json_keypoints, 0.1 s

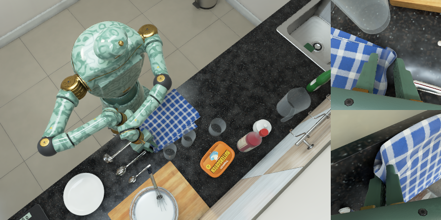R 433 -91 27, 31 50 -81, -9 86 50, 4. L 585 -116 28, 52 27 -81, 6 -96 -27, 25. Camera 807 -209 1280, -26 21 -94, 64 77 -1
{"right": {"points": [396.3, -151.1, 123.9, 434.3, -101.0, 21.1, 432.3, -80.7, 32.9]}, "left": {"points": [523.2, -147.7, 125.8, 586.5, -137.3, 22.0, 583.6, -94.4, 34.1]}}

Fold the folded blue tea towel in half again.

{"right": {"points": [396.2, -151.3, 123.8, 434.1, -99.6, 21.9, 432.3, -82.2, 32.1]}, "left": {"points": [522.6, -149.6, 131.0, 586.3, -144.3, 25.8, 582.8, -91.4, 40.8]}}
